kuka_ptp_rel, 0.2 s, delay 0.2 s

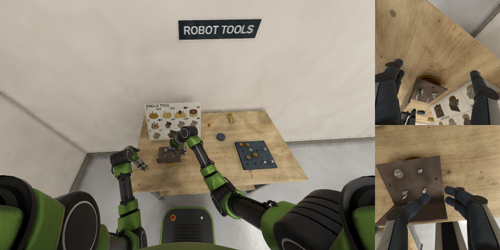R joints -27 14 93 36 -87 120, 492 65 113, 0 1 -100, 3 -100 -1, 29, tips 0 -24 146, 12 22 147, -12 22 147. L joints 20 -13 119 5 -63 -165, 447 306 97, 13 -23 -97, 86 50 0, 126, tips 0 75 145, 12 -74 147, -12 -74 147. Torso joints 710. Base. Head 0 52. Camera 108 1 889, 62 0 -78, 0 -100 0

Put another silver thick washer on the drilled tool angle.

R: PTP_REL {A1 6.28, A2 -2.09, A3 2.22, A4 0.83, A5 -2.08, A6 -2.54}
R: GRIP(29.0)
